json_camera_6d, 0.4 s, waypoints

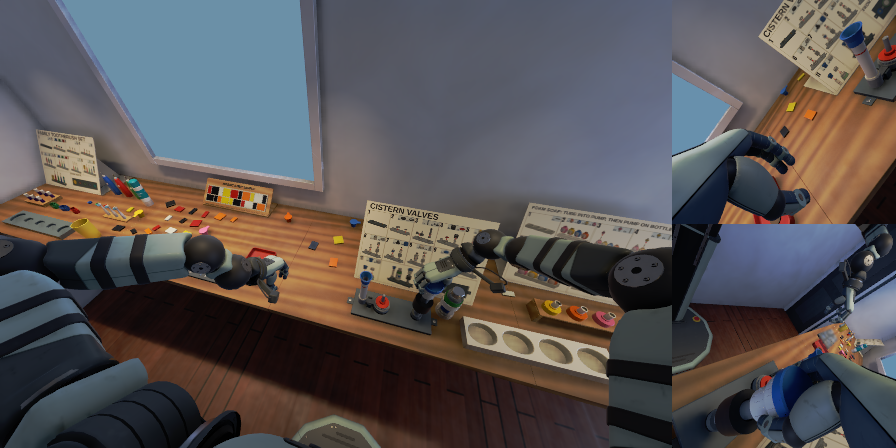R 264 185 632, 0 72 69, -100 2 -2, 30, tips 12 17 104, 18 60 105, 4 59 104, -11 59 103. L -162 163 636, 0 72 70, -36 65 -67, 28, tips 13 -19 105, 20 -59 105, 5 -60 105, -8 -34 55. Base. Head 16 44. Camera 752, 0 -72 -70
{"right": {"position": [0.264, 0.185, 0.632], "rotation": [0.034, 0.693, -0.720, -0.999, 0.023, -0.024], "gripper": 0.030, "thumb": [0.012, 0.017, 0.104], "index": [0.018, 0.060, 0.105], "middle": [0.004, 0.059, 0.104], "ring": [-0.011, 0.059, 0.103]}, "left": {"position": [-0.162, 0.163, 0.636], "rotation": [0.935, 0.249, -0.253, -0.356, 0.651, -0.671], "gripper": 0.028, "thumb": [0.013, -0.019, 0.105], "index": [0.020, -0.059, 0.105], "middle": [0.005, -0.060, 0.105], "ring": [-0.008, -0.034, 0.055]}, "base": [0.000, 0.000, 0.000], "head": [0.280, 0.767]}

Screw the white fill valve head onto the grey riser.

{"right": {"position": [0.263, 0.186, 0.630], "rotation": [-0.777, 0.439, -0.451, -0.630, -0.539, 0.560], "gripper": 0.014, "thumb": [0.015, 0.040, 0.098], "index": [0.017, 0.048, 0.101], "middle": [0.003, 0.055, 0.103], "ring": [-0.011, 0.058, 0.103]}, "left": {"position": [-0.161, 0.163, 0.635], "rotation": [0.935, 0.250, -0.253, -0.356, 0.652, -0.670], "gripper": 0.028, "thumb": [0.012, -0.019, 0.105], "index": [0.020, -0.059, 0.105], "middle": [0.005, -0.060, 0.105], "ring": [-0.008, -0.034, 0.055]}, "base": [0.000, 0.000, 0.001], "head": [0.279, 0.767]}
